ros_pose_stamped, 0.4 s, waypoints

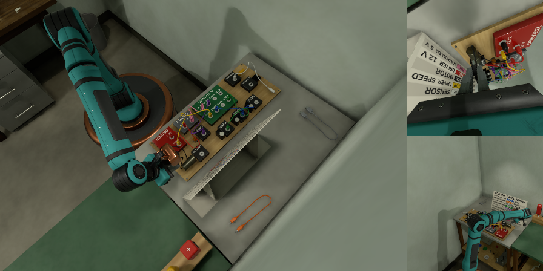R 701 47 101, -9 62 -78, -100 -7 6, 11. Camera 1059 23 1019, -39 18 -90, 55 84 -7
pose: {position: {x: 0.7007, y: 0.0467, z: 0.1011}, orientation: {x: -0.684, y: 0.650, z: 0.259, w: 0.204}}
gripper: {position: 0.0108}

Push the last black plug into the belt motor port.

pose: {position: {x: 0.6983, y: 0.0872, z: 0.1057}, orientation: {x: -0.637, y: 0.626, z: 0.328, w: 0.308}}
gripper: {position: 0.0001}
